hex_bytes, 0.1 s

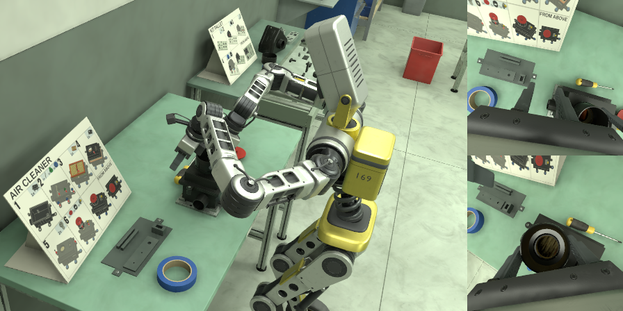R 23 909 1316, -46 87 -16, -32 0 95, 85. L -73 853 1201, -39 91 12, 30 0 95, 41. Base. Camera 1075, 6 56 83, 99 -11 0

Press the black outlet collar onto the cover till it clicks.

7EE800821800800800514800800800800800800A15800800800
